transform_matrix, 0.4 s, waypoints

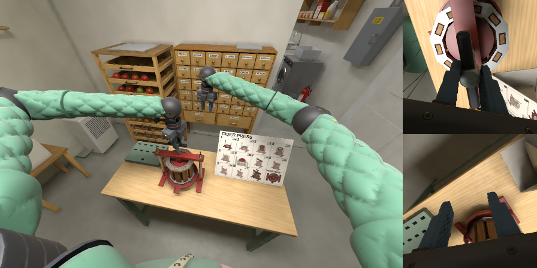R 869 111 353, 0 0 -100, -38 -93 0, 45. L 582 216 315, 0 0 -100, 92 -38 0, 23. Camera 149 18 805, 73 13 -67, 17 -99 0
right matrix: 0.927 -0.375 0.000 0.869 -0.375 -0.927 0.002 0.111 -0.001 -0.002 -1.000 0.353; gripper: 0.045
left matrix: 0.384 0.923 -0.003 0.582 0.923 -0.384 -0.005 0.216 -0.006 0.000 -1.000 0.315; gripper: 0.023

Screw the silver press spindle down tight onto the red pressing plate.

right matrix: 0.927 -0.376 -0.001 0.869 -0.376 -0.927 0.003 0.111 -0.002 -0.002 -1.000 0.353
left matrix: 0.445 0.896 -0.002 0.583 0.896 -0.445 -0.006 0.216 -0.006 0.001 -1.000 0.316; gripper: 0.045
